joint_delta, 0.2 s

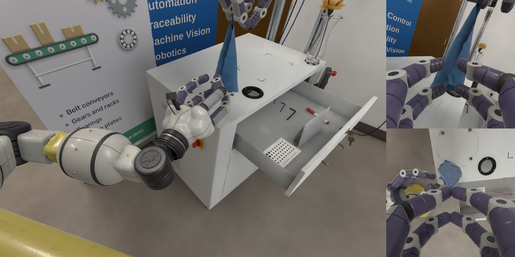R joints 123 -11 -108 33 -52 105 -96, 782 68 1214, 0 0 -100, 77 -63 0, 0, tips 29 -9 235, 29 14 235, -29 8 236, -29 -11 235. L joints 58 41 -83 135 -33 -79 -165, 720 124 1012, 97 -20 12, -23 -91 34, 18, tips 29 22 235, 29 -22 235, -29 -22 234, -29 22 235. Torso joints 530. Camera 149 23 1397, 67 20 -71, 29 -96 0

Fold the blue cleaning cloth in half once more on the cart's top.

Rt500517492i500476489m500477489r500522489 L501500500498501502501501t500500500i500499500m500501500r500501500
